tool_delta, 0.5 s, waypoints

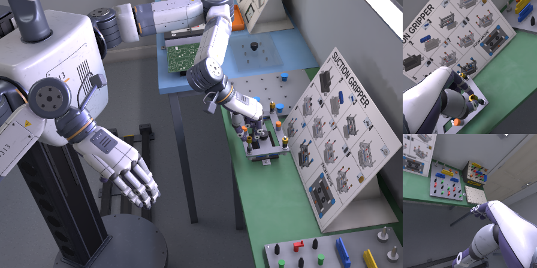R -203 626 605, 0 100 0, 89 0 -45, 96, tips 15 -12 123, 21 106 124, 4 106 125, -13 107 122, -28 104 102. L 50 816 940, 0 100 1, -99 0 11, 3, tips 16 -35 124, 15 -60 125, 7 -44 63, -10 -43 56, -22 -42 51. Base. Camera 1754, -6 64 76, 100 10 0

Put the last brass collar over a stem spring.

R500500500t500500500i500500500m500500500r500500500 L500501517500500500497t500491497i501509496m499500501r500501501l500500501 B500500500
